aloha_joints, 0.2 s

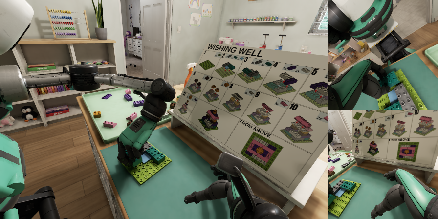R joints 91 108 -84 125 -51 32 -173, 463 -292 63, 0 70 -72, 100 0 0, 96, tips 15 -12 123, 21 106 124, 4 106 125, -13 107 122, -28 104 102. L joints 105 3 -86 80 123 -101 -98, 391 -89 46, 0 1 -100, 100 -1 0, 20, tips 15 -26 125, 24 -60 126, 6 -61 126, -10 -43 56, -22 -41 51. Torso joints 106. Camera 222 -382 393, 63 62 -48, 72 -70 4
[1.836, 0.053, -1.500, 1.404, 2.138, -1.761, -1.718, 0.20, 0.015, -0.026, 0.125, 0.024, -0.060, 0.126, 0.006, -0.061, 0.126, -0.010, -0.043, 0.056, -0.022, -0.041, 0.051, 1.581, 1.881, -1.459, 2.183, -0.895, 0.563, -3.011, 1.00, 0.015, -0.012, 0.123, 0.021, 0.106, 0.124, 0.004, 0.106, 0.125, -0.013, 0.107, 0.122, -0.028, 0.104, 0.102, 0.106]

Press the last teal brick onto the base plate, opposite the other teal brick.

[1.821, 0.056, -1.507, 1.406, 2.122, -1.748, -1.727, 0.05, 0.018, -0.052, 0.117, 0.022, -0.047, 0.122, 0.006, -0.049, 0.121, -0.010, -0.043, 0.056, -0.022, -0.041, 0.052, 1.581, 1.881, -1.459, 2.183, -0.894, 0.563, -3.011, 1.00, 0.015, -0.012, 0.123, 0.021, 0.106, 0.124, 0.004, 0.106, 0.125, -0.013, 0.107, 0.122, -0.028, 0.104, 0.102, 0.106]
